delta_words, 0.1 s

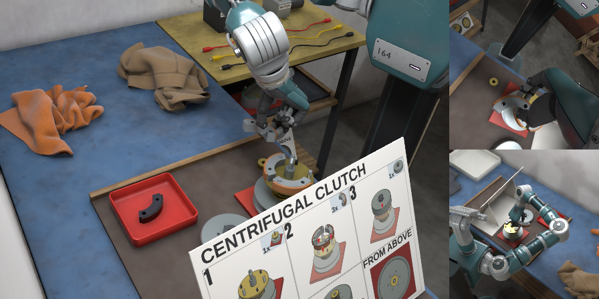R 124 557 705, -19 98 -10, 85 21 49, 16, tips 15 31 124, 24 61 126, 6 62 125, -10 41 57, -22 41 51. Base. Camera 743, 4 66 75, 100 -6 0

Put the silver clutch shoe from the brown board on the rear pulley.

R right 55 up 10 near 30 cw 16 close 15t502520493i498489496m499491496r500500500l500500500 B500500500
